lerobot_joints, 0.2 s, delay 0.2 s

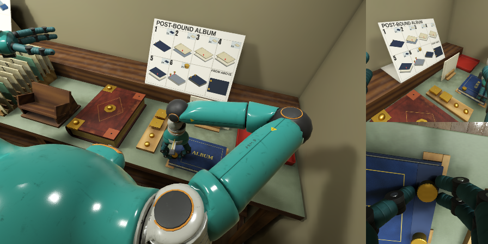R joints 98 61 -89 127 -92 74 165, 356 -138 42, 0 0 -100, -19 98 0, 23, tips 0 -23 145, 12 18 146, -12 18 146. L joints 21 57 44 124 -69 68 -103, 402 304 384, 63 -77 -7, -77 -63 3, 126, tips 0 75 145, 12 -74 147, -12 -74 147. Torso joints 467. Base. Camera -59 -245 676, 68 14 -72, 28 -96 7
{"right_j1.pos": 98.4, "right_j2.pos": 61.4, "right_j3.pos": -89.1, "right_j4.pos": 127.0, "right_j5.pos": -91.8, "right_j6.pos": 73.7, "right_j7.pos": 165.4, "right_grip.pos": 18, "right_thumb_x.pos": 0.0, "right_thumb_y.pos": -22.6, "right_thumb_z.pos": 145.2, "right_index_x.pos": 11.5, "right_index_y.pos": 17.6, "right_index_z.pos": 146.4, "right_middle_x.pos": -11.5, "right_middle_y.pos": 17.7, "right_middle_z.pos": 146.5, "left_j1.pos": 21.4, "left_j2.pos": 56.5, "left_j3.pos": 44.0, "left_j4.pos": 123.6, "left_j5.pos": -69.0, "left_j6.pos": 67.7, "left_j7.pos": -103.1, "left_grip.pos": 100, "left_thumb_x.pos": 0.0, "left_thumb_y.pos": 75.1, "left_thumb_z.pos": 145.4, "left_index_x.pos": 11.5, "left_index_y.pos": -74.1, "left_index_z.pos": 146.5, "left_middle_x.pos": -11.5, "left_middle_y.pos": -74.1, "left_middle_z.pos": 146.5, "t1.pos": 467.2, "forward.pos": 0.0, "left.pos": 0.0, "turn_left.pos": 0.0}

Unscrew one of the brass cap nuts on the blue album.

{"right_j1.pos": 98.4, "right_j2.pos": 61.4, "right_j3.pos": -89.2, "right_j4.pos": 127.0, "right_j5.pos": -91.8, "right_j6.pos": 73.7, "right_j7.pos": 165.4, "right_grip.pos": 1, "right_thumb_x.pos": 0.0, "right_thumb_y.pos": -3.6, "right_thumb_z.pos": 139.2, "right_index_x.pos": 11.5, "right_index_y.pos": 7.6, "right_index_z.pos": 142.4, "right_middle_x.pos": -11.5, "right_middle_y.pos": 6.8, "right_middle_z.pos": 142.3, "left_j1.pos": 21.4, "left_j2.pos": 56.5, "left_j3.pos": 44.0, "left_j4.pos": 123.6, "left_j5.pos": -69.0, "left_j6.pos": 67.8, "left_j7.pos": -103.2, "left_grip.pos": 100, "left_thumb_x.pos": 0.0, "left_thumb_y.pos": 75.2, "left_thumb_z.pos": 145.4, "left_index_x.pos": 11.5, "left_index_y.pos": -74.1, "left_index_z.pos": 146.5, "left_middle_x.pos": -11.5, "left_middle_y.pos": -74.1, "left_middle_z.pos": 146.5, "t1.pos": 467.2, "forward.pos": -0.1, "left.pos": 0.0, "turn_left.pos": 0.0}
